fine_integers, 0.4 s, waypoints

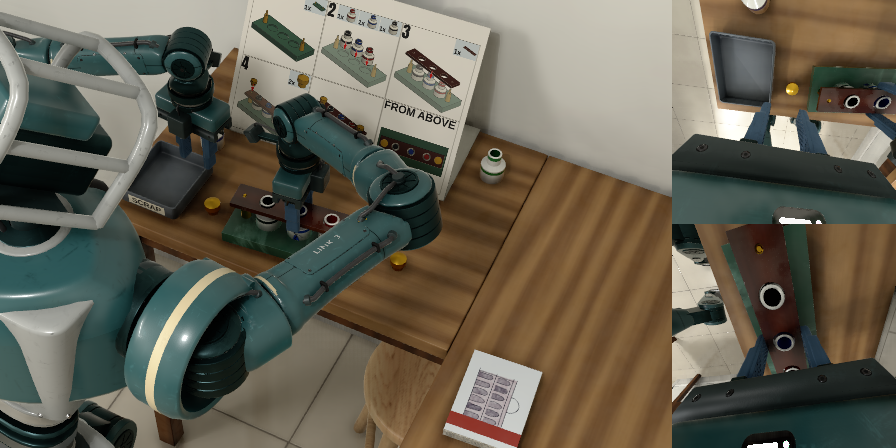R 490 -66 67, 0 1 -100, 98 20 0, 45. L 458 107 132, 0 0 -100, 0 -100 0, 37. Base. Camera -505 -719 1412, 56 33 -76, 52 -85 2
48959,-6554,6654,-19839,-24330,-78,4517,45755,10672,13174,-31370,-24,64,3663,0,0,0

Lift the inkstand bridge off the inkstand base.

48995,-6537,7784,-19919,-24271,-40,3958,45738,10673,13187,-31370,-25,61,3663,-19,11,0
